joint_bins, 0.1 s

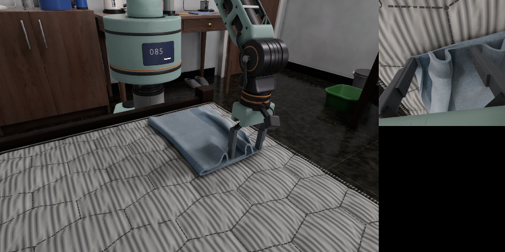R joints 1 81 -3 51 2 48 1, 742 -34 571, 0 -3 -100, -6 -100 3, 79. Torso joints 29. Camera 1078 -413 914, -74 46 -50, 52 86 2

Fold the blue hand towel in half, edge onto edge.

128 123 129 133 128 128 127 233 128
